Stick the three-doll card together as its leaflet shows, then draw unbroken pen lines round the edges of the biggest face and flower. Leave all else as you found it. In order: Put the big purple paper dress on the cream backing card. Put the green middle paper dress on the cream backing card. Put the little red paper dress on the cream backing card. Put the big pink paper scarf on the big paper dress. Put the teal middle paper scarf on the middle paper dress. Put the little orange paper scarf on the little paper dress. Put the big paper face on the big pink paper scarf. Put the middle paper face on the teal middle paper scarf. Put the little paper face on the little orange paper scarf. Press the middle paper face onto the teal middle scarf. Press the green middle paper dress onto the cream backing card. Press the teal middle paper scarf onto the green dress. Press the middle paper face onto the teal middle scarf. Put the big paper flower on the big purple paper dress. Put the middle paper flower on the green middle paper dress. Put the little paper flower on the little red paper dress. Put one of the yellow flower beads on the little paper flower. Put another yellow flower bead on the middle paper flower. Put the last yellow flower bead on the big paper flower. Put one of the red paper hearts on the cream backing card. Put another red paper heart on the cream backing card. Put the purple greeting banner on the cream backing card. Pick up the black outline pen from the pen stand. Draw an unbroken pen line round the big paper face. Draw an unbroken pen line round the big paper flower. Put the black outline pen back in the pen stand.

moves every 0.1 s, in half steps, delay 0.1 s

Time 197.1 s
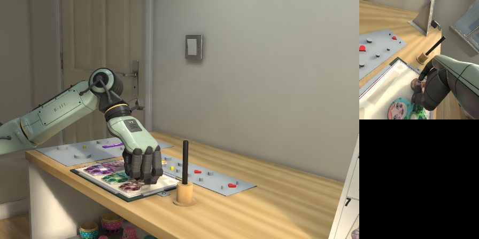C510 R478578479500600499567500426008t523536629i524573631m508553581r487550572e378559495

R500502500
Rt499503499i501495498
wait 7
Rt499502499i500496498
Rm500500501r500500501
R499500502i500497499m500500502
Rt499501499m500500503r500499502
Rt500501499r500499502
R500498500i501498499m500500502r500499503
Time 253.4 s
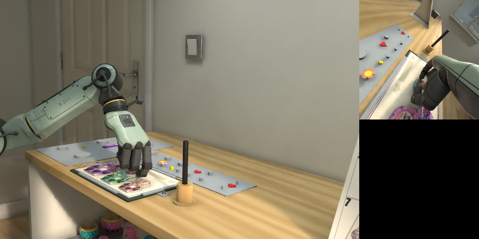C510 R471579497495600506559508419015t523533627i523581630m508554576r487552567e377559502

R500496500i499504500m500498509r500499506
R498492499t499497501m500498509r500499506
R497492501m500500507r500499506
R500496500499498497500r500498505
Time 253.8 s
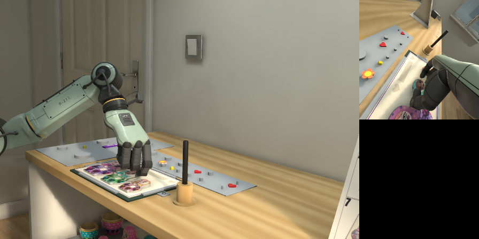C510 R470578497495600506559508419022t523527628i522585630m508552587r487550575e377559502

R498496499497496496500m499501503r500498504
R495496497495494496500
R495496497494492495500m500500501
R495496497494490495500r500500501
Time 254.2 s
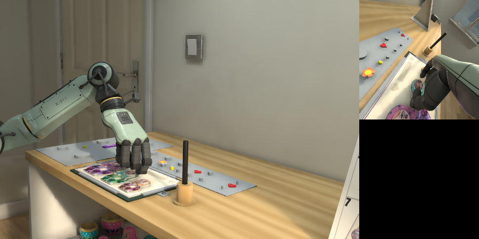C510 R470577496498600503562503422022t522527628i522585630m508553589r487548579e375561502

R495496497495492497500
R496496498496496498500
hold
hold
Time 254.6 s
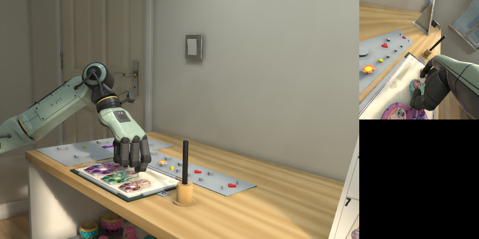C510 R469576496499600500565500424022t522527628i522585630m508553590r487548580e373562502

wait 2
R497500496t500496500i500504500
R492500494
R486500489
R480500481
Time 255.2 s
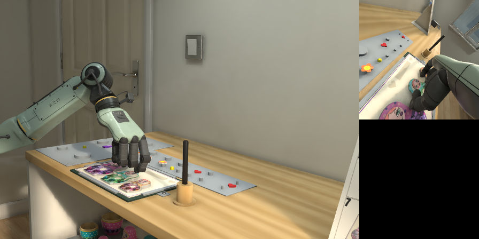C510 R468576495500600500565500424028t522523628i522589630m508553590r487548580e372562501

R474500476
R468500474
R463500471
R463502471
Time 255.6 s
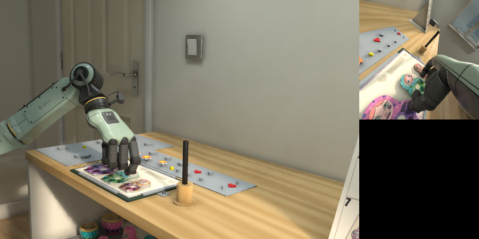C510 R461576489500600500565500424028t522523628i522589630m508553590r487548580e366565498

R467504475
R476506482
R487508489
R495510496
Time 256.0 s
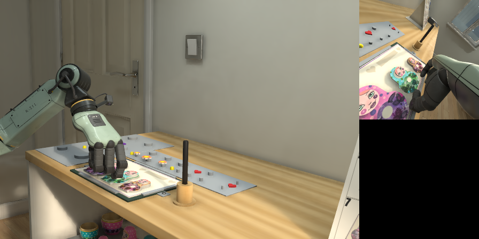C510 R455577485500600500565500424028t522523628i522589630m508553590r487548580e361568496

R498510499
R500508500
hold
hold
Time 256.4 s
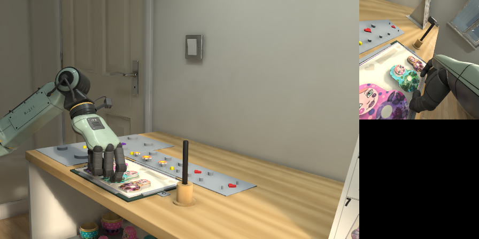C510 R455579484499600500565500424028t522523628i522589630m508553590r487548580e360568496

hold
R500502500
hold
R497504501
R497506501
R500506500
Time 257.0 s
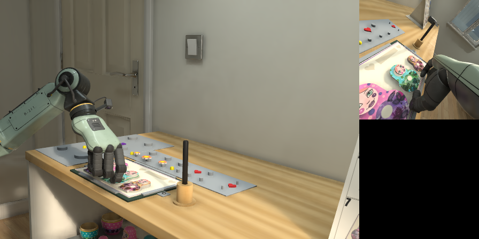C510 R455580484499600500565500424028t522523628i522589630m508553590r487548580e359568496

R500504500
hold
hold
R500500500
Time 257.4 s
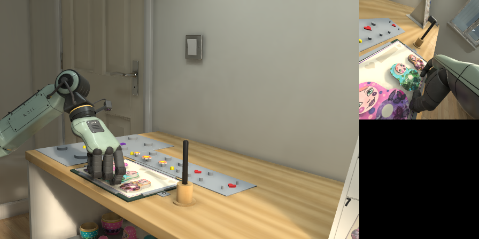C510 R455580484499600500565500424028t522523628i522589630m508553590r487548580e359568496

hold
Rt500501500i500498500
Rt500504500i500495500
Rt500505500
Rt500505500i501495500
Rt500501500i500499500
Rt500503499i500496499m500500498r500500498
Rt500505498i501494497m500499496r500500496
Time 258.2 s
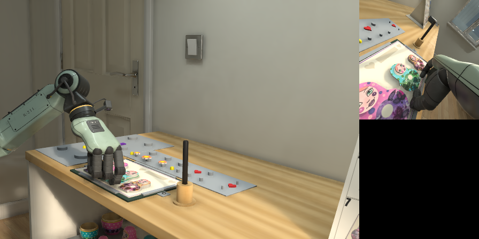C510 R455580484500600500565500424024t522526629i522586631m508553589r487548579e359568496

Rt500506498i501493497
Rt501504499i501495498m500500496r500500496
Rm500500496r500500497
Rt500505498i501494498m500500496r500500497
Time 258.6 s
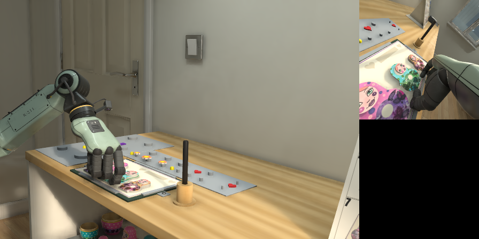C510 R455580484499600500565500424024t522526629i522586630m508552584r487548574e359568496

Rt500506498i501493498m500500496r500501497
Rm500500496r500501497
Rm500500496r500501497
Rr500501497
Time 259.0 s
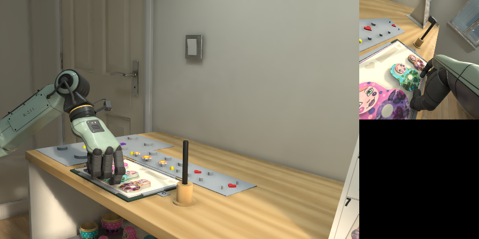C510 R455580484500600500565500424024t522526629i522586631m508552579r487549570e359568496

R500498500m500501498
hold
Rm500502498r500502499
R499498502
R500496500
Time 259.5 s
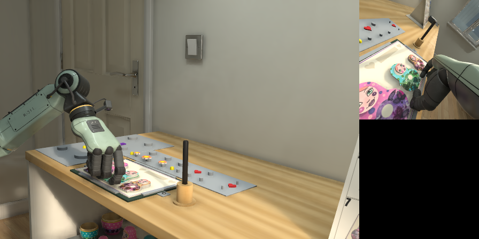C510 R455580484499600500565500424025t522526629i522586631m508554576r487551568e359568496

hold
hold
hold
R500502500
hold
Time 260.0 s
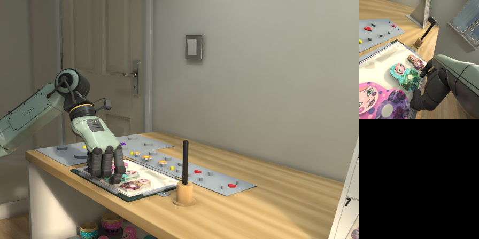C510 R455580484500600500565500424025t522526629i522586631m508555575r487552568e359568496

hold
hold
R500500500500498500500
hold
R500500500500498500500
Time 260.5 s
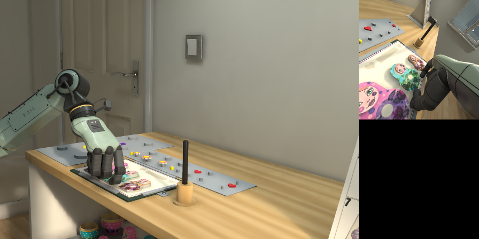C510 R455580484500600500566500425025t522526629i522586631m508555575r487552568e359568496

R500500500500496500500
R501500498500496500500
R501498498500496500500
hold
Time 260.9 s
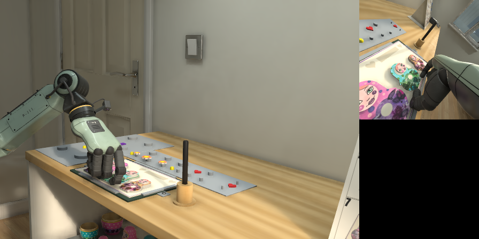C510 R455580484500600500568500426025t523526629i522586631m508555575r487552568e359569496

R500498500500498500500
hold
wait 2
R500500500500498500500
R501502498500496500500
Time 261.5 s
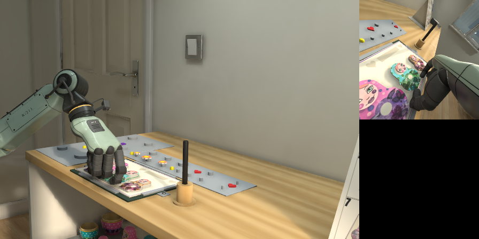C510 R455580484500600500569500427025t523526629i522586631m508555575r487552568e359569496

R501502498500496500500
R501500498500496500500t500504499i501495499
R501500498500496500500t500502499i501497499m500499501
R501500498500496500500m500499503r500499502
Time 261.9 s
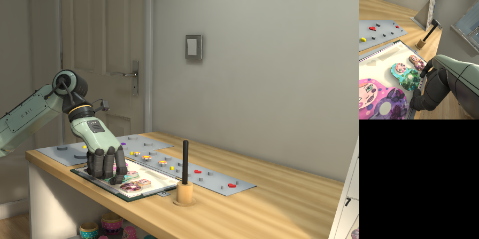C510 R455580484500600500571500430025t522526629i522586631m508554575r487552568e358569495

R501500498500496500500i500497499
Rm500500503r500499502
hold
Rt499503499i501496499m500499500
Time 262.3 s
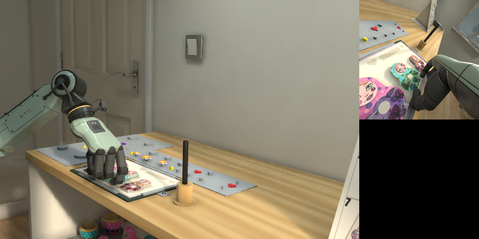C510 R455580483500600500572500431024t523526629i522586631m508553579r487551570e358569495

Rt499504498m500500498r500500499
Ri501495498r500501498
Rt499505498i501494498m500501498
Rt499506498
hold
Rm500500499r500500499
R502498501
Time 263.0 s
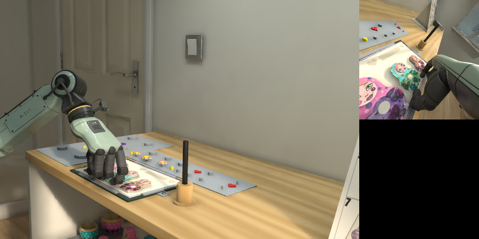C510 R455580483500600500572500431025t523526629i522586631m508554576r487552568e358569495

hold
R500498500
Rt500504498i501495498
R500498500t500502499i500497499m500500501r500500501
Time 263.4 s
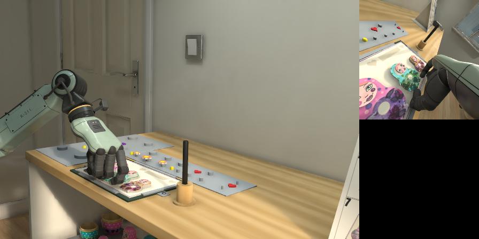C510 R456580483500600500572500431025t522526629i523586631m508554576r487552567e358569495

Rm500500502r500499502
R500500500m500499503
Rr500499502
hold
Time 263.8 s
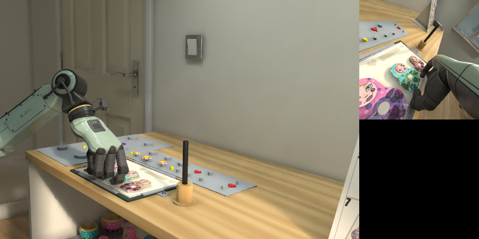C510 R456580483499600500572500431024t522526629i522586631m508553579r487550570e358569495

hold
R500498500
hold
R500494500
R501492503
R500494504500504500500
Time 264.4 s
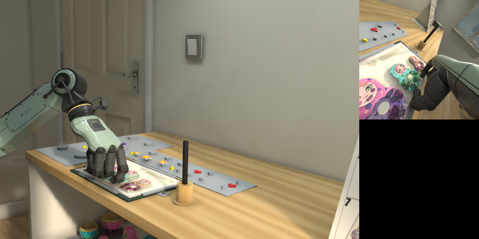C510 R456579484499600500572500431024t522526629i522586631m508553579r487550570e359568495

R500496504500510500500
R499500502500508500500
R499504502500504500500
R500506500
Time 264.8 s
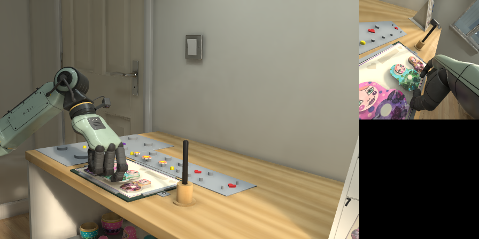C510 R456579484500600500569500427024t522526629i522586631m508553579r487550570e360568496

R500504500
hold
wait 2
R500502500
hold
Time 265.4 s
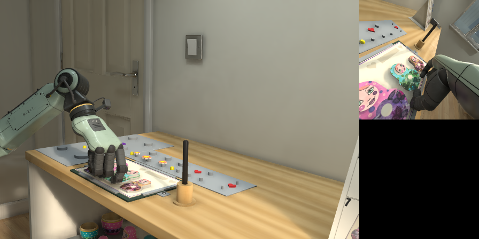C510 R456579484500600500569500427024t522526629i522586631m508553579r487550570e359568496

R498504499
hold
R500502500
R500502500
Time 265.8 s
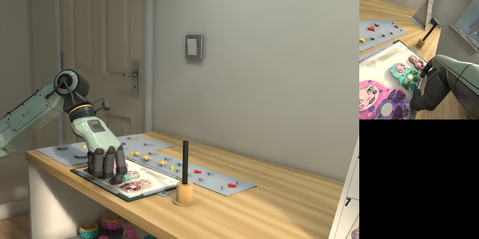C510 R455580484500600500569500427024t522526629i522586631m508553579r487550570e359568496

R500502500
R500504500
hold
R500506500i501496499
Rt500503499m500500499r500500499
Rt500504499i501495499m500501498r500501499
Ri501494498r500501498
Rt500505498
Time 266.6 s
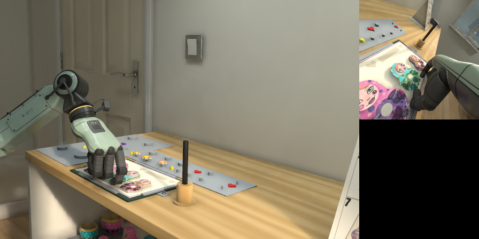C510 R455580484500600500569500427025t522526629i522586630m508554577r487551568e359569496

Rt500506498i501493498m500500499
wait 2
Rt500505499i501494499
R502504501t500504499i501495499
Rt500503499
R502502501i501496499
hold
Rt500502499m500500501r500500501
R502500501i500497499m500500502
hold
Rr500499501
Rm500499501
Rr500499501
Rm500500501
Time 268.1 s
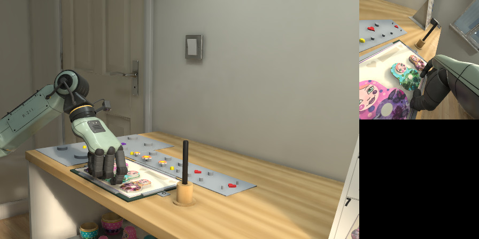C510 R456580484500600500569500427024t522526629i522586630m508553579r487550570e359568496

Rr500500501
Rm500500501
hold
R502498501
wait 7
Rt500501500i500499500
R501500498t499500500i500499500
Rt500499500i500501500
hold
R500500500t500498500i500502500
hold
Rm500500503r500499502
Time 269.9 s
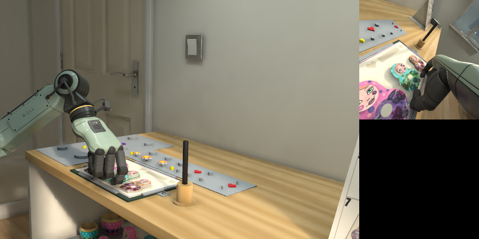C510 R456580484500600500569500427027t522524629i522588630m508553580r487550571e359568496

Rm500499506r500499505
Rm500500507r500499506
R500498500m500500506r500499506
R500496500
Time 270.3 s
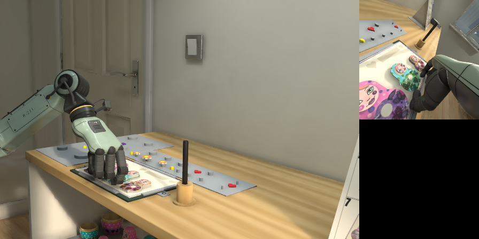C510 R456580484500600500569500427027t522524629i522588630m508553587r487549577e359568496

R500494500r500500502
R499490502m500500501r500500501
R499488502
R500488500
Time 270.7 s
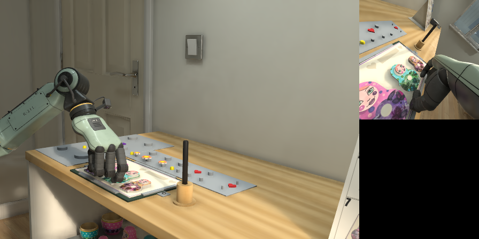C510 R456578484500600500569500427027t522524629i522588630m508552589r487548579e360568496

R500488500
R505488507500502500500
R515490519500504500500
R525496527500506500500
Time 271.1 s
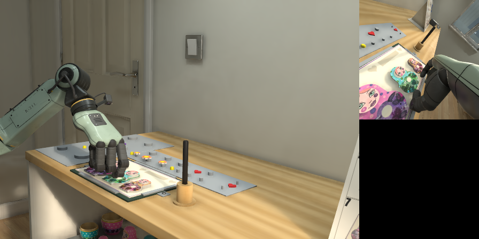C510 R457576486500600500567500426027t522524629i522588630m508552589r487548579e363567497

R532500535500506500500
R532500535500506500500
R529500532500506500500
R523504522500504500500
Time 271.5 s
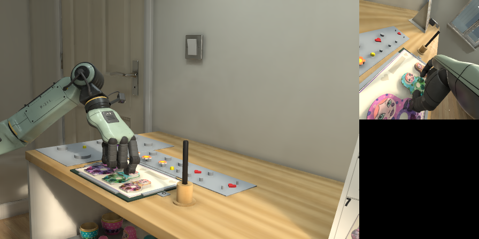C510 R464576494499600500564500423027t522524629i522588630m508552589r487548579e369564501

R512508512
R505506504501502498500
hold
hold
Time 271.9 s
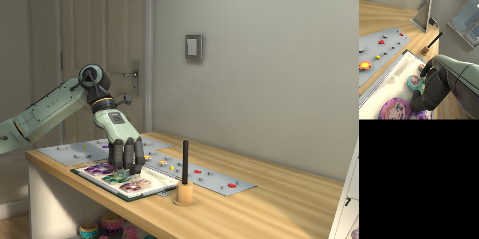C510 R466577495500600500563500422027t522524629i522588630m508552589r487548579e370563502

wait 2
R500502500
R500504500
R500506500500502500500
R500508500
